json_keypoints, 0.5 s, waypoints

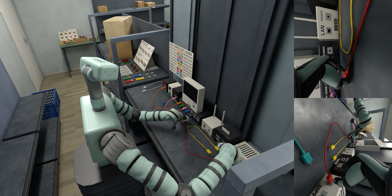R 587 -288 86, 63 1 -77, -1 100 0, 14, tips 13 21 104, 13 58 105, 5 37 62. L 562 117 11, 20 61 -77, -95 31 0, 5, tips 13 -27 104, 13 -51 105, 5 -37 59. Base. Camera -9 -773 882, 27 80 -53, 93 -36 -7
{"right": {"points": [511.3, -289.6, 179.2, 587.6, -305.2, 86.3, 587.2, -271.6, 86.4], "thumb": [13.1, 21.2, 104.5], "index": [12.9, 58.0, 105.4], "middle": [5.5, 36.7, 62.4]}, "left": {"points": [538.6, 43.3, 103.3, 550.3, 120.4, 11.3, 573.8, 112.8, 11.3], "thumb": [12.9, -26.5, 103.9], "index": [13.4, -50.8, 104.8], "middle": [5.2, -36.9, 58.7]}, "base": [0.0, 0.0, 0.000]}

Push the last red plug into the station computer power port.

{"right": {"points": [511.4, -289.3, 179.2, 587.7, -304.6, 86.3, 587.2, -270.6, 86.5], "thumb": [13.4, 21.0, 104.6], "index": [12.9, 57.2, 105.4], "middle": [5.4, 36.8, 62.6]}, "left": {"points": [527.3, 41.7, 131.8, 551.8, 115.3, 39.7, 569.8, 106.6, 39.7], "thumb": [13.7, -32.3, 102.4], "index": [14.1, -45.5, 103.2], "middle": [5.2, -36.9, 54.6]}, "base": [0.1, -0.2, 0.000]}
